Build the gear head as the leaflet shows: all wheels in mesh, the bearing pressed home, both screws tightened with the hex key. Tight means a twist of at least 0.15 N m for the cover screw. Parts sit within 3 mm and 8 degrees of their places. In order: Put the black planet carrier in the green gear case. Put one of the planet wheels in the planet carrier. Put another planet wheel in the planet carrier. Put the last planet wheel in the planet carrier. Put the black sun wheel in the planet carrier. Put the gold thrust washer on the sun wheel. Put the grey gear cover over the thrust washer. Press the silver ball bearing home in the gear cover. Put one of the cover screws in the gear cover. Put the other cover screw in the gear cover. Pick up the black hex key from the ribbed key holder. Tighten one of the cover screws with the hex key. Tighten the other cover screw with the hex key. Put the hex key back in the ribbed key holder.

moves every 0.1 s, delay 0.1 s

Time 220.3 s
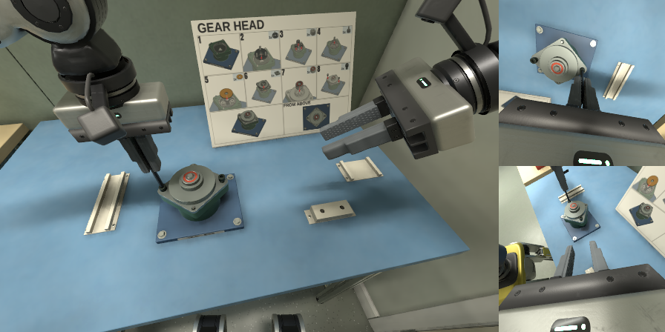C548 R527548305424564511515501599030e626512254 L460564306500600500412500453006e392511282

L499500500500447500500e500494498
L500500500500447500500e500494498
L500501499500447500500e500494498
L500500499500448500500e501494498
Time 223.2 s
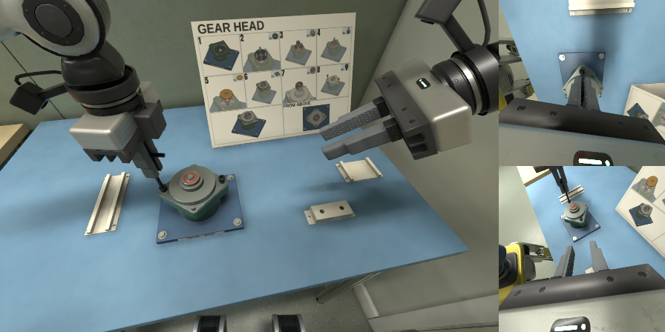C548 R527549305424564511515501599030e626512254 L461566305500600500523500597006e396495278

L500500499500552500500e497509502
L499500499500553500500e497507502
L500500499499553500500e497508503
L500501499499553500500e498509503
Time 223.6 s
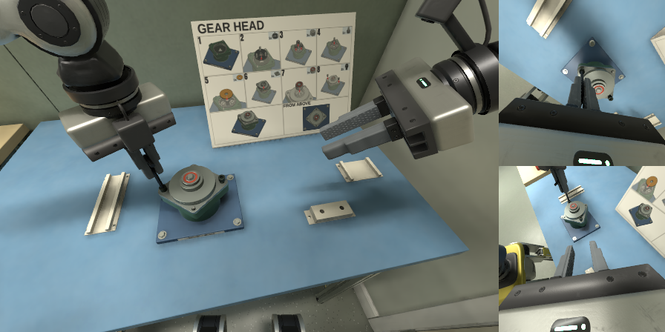C548 R527549305424564511515501599030e626512254 L461566305500600500591500541006e394499279

L500501499499553500500e498509502
L500500499500553500500e498508502
L500500499500553500500e498508503
L500500500499553500500e498508503
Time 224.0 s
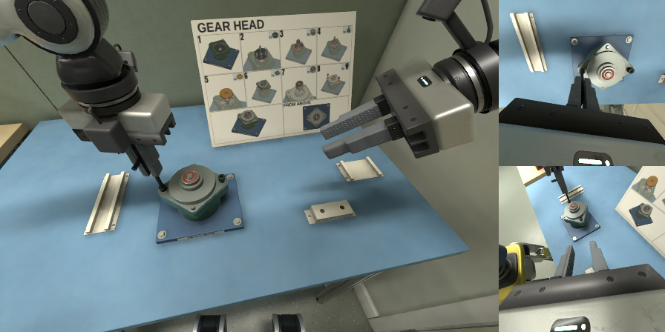C548 R527548305424564511515501599030e626512254 L460565304500600501596500471006e393502280

L499500500499553500500e498508502
L499500500500553500500e498507502
L500500500500554500500e498507502
L500501500500554500500e499507502
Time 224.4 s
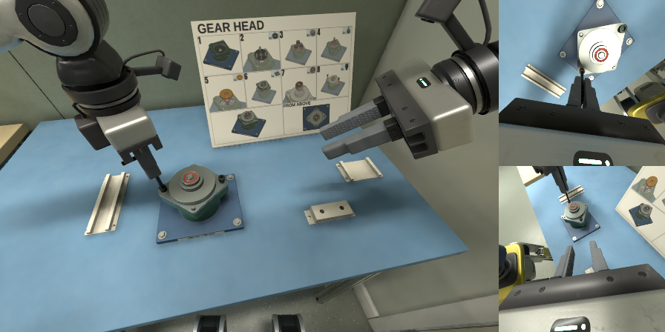C548 R527548305424564511515501599030e626512254 L460566305500600500535500406006e392506281

L500500500499553500500e499506502
L500500500500553500500e499506502
L500500500500553500500e499507502
L500500500500553500500e500506502
